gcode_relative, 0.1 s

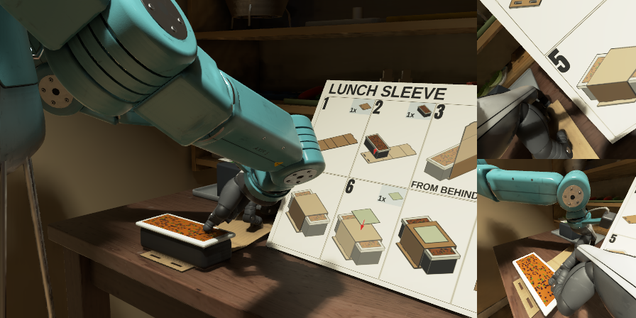R 361 118 58, -57 30 -76, 45 89 1, 0, tips 21 44 80, 17 48 125, 6 44 74. L 482 240 9, -15 -10 -98, -81 -56 18, 27, tips 16 -19 106, 16 -77 108, 7 -44 75. Base. Camera 237 -647 310, 21 96 -19, 98 -22 -1

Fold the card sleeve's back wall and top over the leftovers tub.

T2 G91 G1 X-2.4 Y-0.9 Z5.5 A-0.4 B0.2 C0.0 S25.1
